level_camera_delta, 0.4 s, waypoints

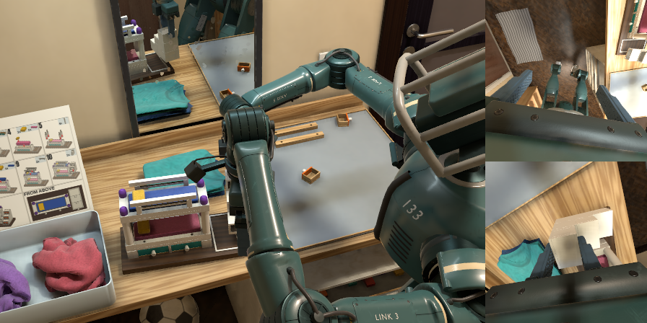R -27 1041 1150, 1 100 0, 6 0 -100, 40. L -3 771 730, 0 100 0, 9 0 100, 110. Base. Camera 1205, -1 65 76, 100 1 0

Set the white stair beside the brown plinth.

R464519481500487501488 L500500500500500500500 B500500500
